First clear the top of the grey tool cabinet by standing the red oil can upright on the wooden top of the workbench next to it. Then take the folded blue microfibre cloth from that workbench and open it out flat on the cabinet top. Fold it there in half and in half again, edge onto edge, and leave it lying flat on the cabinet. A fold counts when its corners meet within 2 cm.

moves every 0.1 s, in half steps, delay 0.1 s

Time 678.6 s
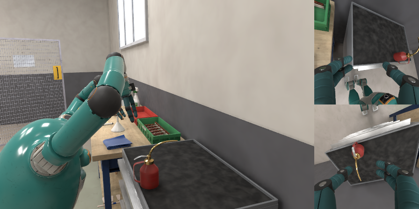C512 R474560477526596501493501600052t500459646i512528647m488528647e463533408 L448579560556578473518456412068t500545646i512461646m488461646e368567624

R528502458502508492500t500512500i500496500m500496500 L525504454505500507500t500497500
R543506445501510489500t500512500i500498500m500498500 L537508434509500509500
R552510436501510489500t500504499i500495499m500495499 L543508418511500510500
R552510432502512487500i500499500m500499500 L542504411511500510500
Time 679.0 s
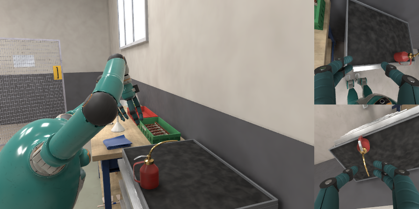C512 R482561467532595499499501600033t500473646i512523647m488523647e462536401 L454581548551583477520462410066t500542645i512459647m488459647e394570622

R550510431502512487500t500505499i500497499m500497499 L536500409511500510500
R549510433500512487500t500514496i500492497m500492497 L536500406511500510500
R551512434500512487500t500500501i500501500m500501500 L537500407510500512500e587458411
R553516435502512487500t500500501 L536498404508500511500e570454408
